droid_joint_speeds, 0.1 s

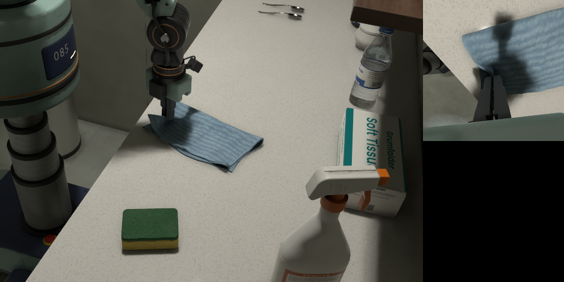R joints 28 49 15 114 -31 22 -62, 495 -133 10, 0 0 -100, 96 -29 0, 2. Torso joints 281. Camera 782 -893 670, -18 73 -66, 95 29 7

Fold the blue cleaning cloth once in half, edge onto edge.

[-0.01, 0.03, -0.02, -0.01, -0.01, -0.02, 0.00, 1.00, 0.000]
